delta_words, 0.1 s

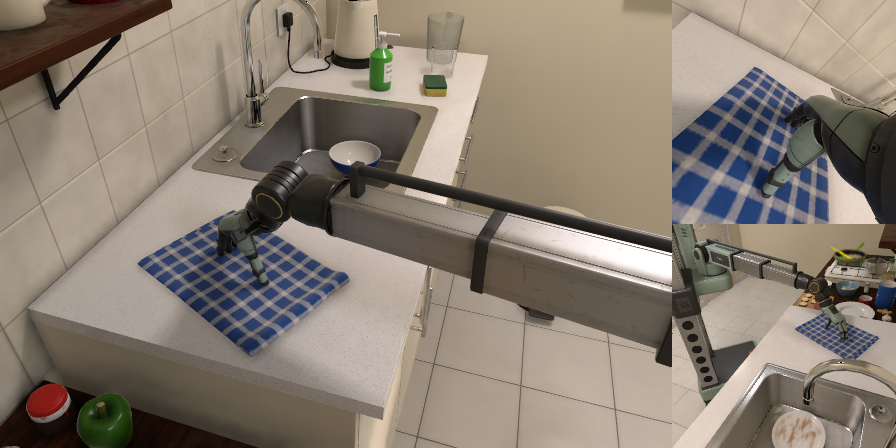R -170 638 738, 0 100 1, -71 -1 70, 96, tips 15 -12 123, 21 106 124, 4 105 125, -13 107 122. Camera 1564, 0 60 80, 100 0 0

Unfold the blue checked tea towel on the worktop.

R left 15 down 2 near 2 tipnear 1 ccw 13t500500500i500500500m501500500
